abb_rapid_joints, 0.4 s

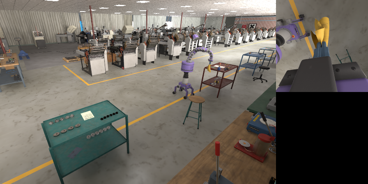R joints -41 12 24 16 -39 25 -70, 582 121 289, 0 1 -100, 100 0 0, 2. Torso joints 154. Base. Camera 2388 -3630 1256, -72 55 -43, 61 79 0
MoveAbsJ [-41.1,11.8,24.4,15.7,-38.8,24.6,-69.8], vmax, fine, tool0;
g_MoveTo 2.2;
Set_torso [154.1];
Set_base [0.0,0.0,0.0];

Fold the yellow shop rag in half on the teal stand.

MoveAbsJ [-41.1,11.8,24.4,15.8,-38.9,24.6,-69.6], vmax, fine, tool0;
g_MoveTo 0.0;
Set_base [22.7,-96.4,-3.6];
